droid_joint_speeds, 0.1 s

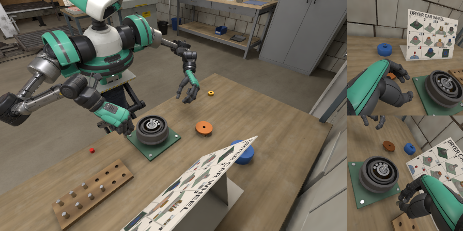R joints 60 59 -37 113 77 -78 3, 506 -202 1000, 0 -1 -100, 77 64 -1, 2, tips 15 37 124, 24 53 125, 6 56 125, -9 40 58, -21 40 53. L joints 42 59 -32 121 69 -50 62, 510 102 993, 0 -74 -67, -100 0 0, 28, tips 15 -25 124, 24 -68 125, 6 -68 125, -10 -41 66, -22 -40 60. Torso joints 230. Base. Camera 942 -367 1471, -53 51 -68, 69 72 0

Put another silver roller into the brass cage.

[0.36, -0.65, -0.25, -0.04, 0.03, -0.31, -0.18, 1.00, 0.000, 0.000, 0.000, 0.000, 0.000, 0.000, 0.000, 0.000, 0.000, 0.000, 0.000, 0.000, 0.000, 0.000, 0.000, 0.00, 0.00, 0.00, 0.00, 0.00, 0.00, 0.00, 0.71, 0.000, 0.000, 0.000, 0.000, 0.000, 0.000, 0.000, 0.000, 0.000, 0.000, 0.000, 0.000, 0.000, 0.000, 0.000, 0.000, 0.000, 0.000, 0.00]
